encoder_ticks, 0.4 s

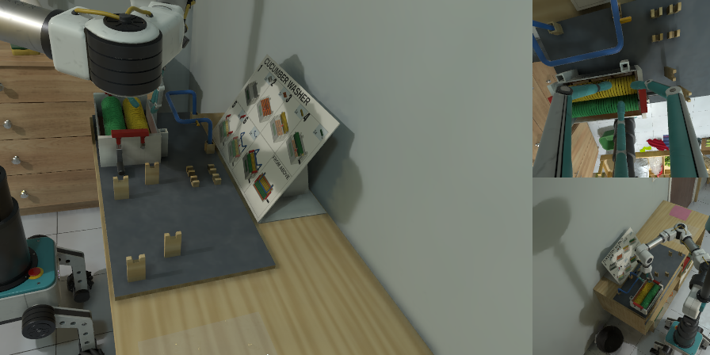R joints 87 44 -82 113 -91 93 22, 428 -96 160, 1 5 -100, -69 -73 -4, 42, tips 0 -28 199, 24 14 200, -23 13 200. Torso joints 370. Base. Camera 245 -1051 635, 42 71 -57, 90 -41 16
3038,2551,1112,3337,1014,3105,2300,42,0,-28,199,24,14,200,-23,13,200,370,0,0,2048

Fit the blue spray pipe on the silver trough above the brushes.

3045,2477,1109,3268,990,3115,2537,42,0,-27,200,23,13,199,-24,13,200,370,0,0,2048
